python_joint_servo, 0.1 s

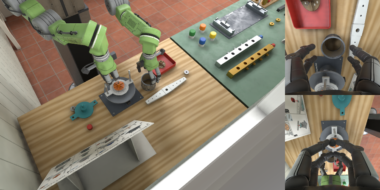R joints -17 2 60 54 120 153 -45, 523 -41 205, 0 8 -100, -100 0 0, 12, tips 19 -13 146, 18 14 147, -18 8 144, -18 -5 144. L joints -5 0 48 54 135 126 -40, 535 158 88, 0 0 -100, 100 0 0, 90, tips 18 53 147, 18 -53 146, -18 -53 147, -18 53 147. Torso joints 845. Base. Camera 1019 -218 901, -43 30 -85, 58 82 0
right.servo_j([-0.302, 0.038, 1.039, 0.949, 2.099, 2.671, -0.785])
right.gripper.move(0.012)
right.move_thumb(0.019, -0.013, 0.146)
right.move_index(0.018, 0.014, 0.147)
right.move_middle(-0.018, 0.008, 0.144)
right.move_ring(-0.018, -0.005, 0.144)
left.servo_j([-0.086, -0.006, 0.839, 0.934, 2.364, 2.205, -0.695])
left.gripper.move(0.090)
left.move_thumb(0.018, 0.053, 0.147)
left.move_index(0.018, -0.053, 0.146)
left.move_middle(-0.018, -0.053, 0.147)
left.move_ring(-0.018, 0.053, 0.147)
torso.move(0.845)
base.move(0.000, 0.000, 0.000)

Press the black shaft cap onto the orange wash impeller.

right.servo_j([-0.387, 0.091, 0.930, 0.987, 2.159, 2.604, -0.644])
right.gripper.move(0.000)
right.move_thumb(0.019, -0.005, 0.143)
right.move_index(0.018, 0.003, 0.143)
right.move_middle(-0.018, 0.005, 0.143)
right.move_ring(-0.018, -0.002, 0.143)
left.servo_j([-0.087, -0.007, 0.840, 0.935, 2.364, 2.205, -0.694])
left.move_ring(-0.018, 0.052, 0.147)
